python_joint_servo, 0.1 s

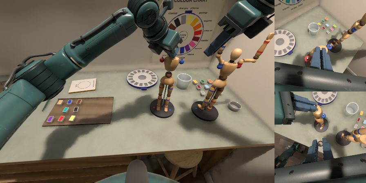R joints 93 52 -53 107 96 -104 18, 454 -213 367, 33 26 -91, 62 -79 0, 14. L joints 85 5 -61 82 64 -74 20, 549 -130 313, 44 -56 -71, -79 -62 0, 5. Torso joints 373. Base. Head 0 41. Camera 114 0 508, 75 0 -66, 0 -100 0
right.servo_j([1.627, 0.908, -0.923, 1.864, 1.677, -1.808, 0.322])
right.gripper.move(0.014)
left.servo_j([1.475, 0.084, -1.070, 1.425, 1.119, -1.298, 0.342])
left.gripper.move(0.005)
torso.move(0.373)
base.move(0.000, 0.000, 0.000)
head.move(-0.002, 0.720)

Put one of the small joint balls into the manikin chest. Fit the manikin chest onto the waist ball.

right.gripper.move(0.000)
left.servo_j([1.470, 0.090, -1.070, 1.433, 1.117, -1.297, 0.341])
left.gripper.move(0.000)
